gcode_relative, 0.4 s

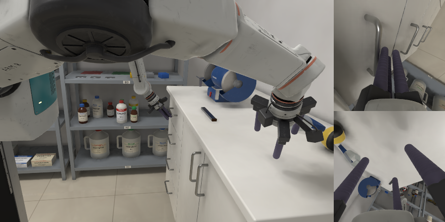R 785 -195 260, 34 44 -83, -36 -76 -54, 95. L 612 539 40, 67 -1 -75, -68 -42 -60, 13. Camera 385 -693 522, 16 93 -34, 99 -15 5

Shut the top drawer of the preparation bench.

T1 G91 G1 X0.8 Y-1.4 Z-0.2 A0.0 B0.0 C-0.1 S94.8
T2 G91 G1 X-7.1 Y-0.3 Z-1.1 A0.0 B0.0 C-0.1 S16.1
